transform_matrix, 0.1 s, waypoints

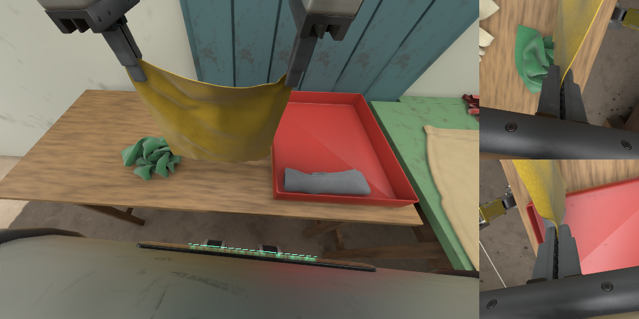R 368 -57 1120, 0 4 -100, 100 3 1, 2. L 361 199 1119, 0 -4 -100, -100 -3 0, 2. Base. Head 5 58. Camera 109 6 1268, 53 5 -85, 9 -100 0
right matrix: -0.033 0.999 0.004 0.368 0.999 0.033 0.038 -0.057 0.038 0.005 -0.999 1.120; gripper: 0.002
left matrix: 0.027 -1.000 -0.001 0.361 -0.999 -0.027 -0.036 0.199 0.035 0.002 -0.999 1.119; gripper: 0.002
base: 0.000 0.000 0.000
head: 0.088 1.011

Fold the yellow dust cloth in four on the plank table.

right matrix: -0.032 0.999 0.004 0.369 0.998 0.031 0.060 -0.064 0.060 0.006 -0.998 1.136; gripper: 0.004
left matrix: 0.028 -1.000 0.001 0.363 -0.998 -0.028 -0.061 0.198 0.061 0.001 -0.998 1.135; gripper: 0.000
head: 0.079 1.011
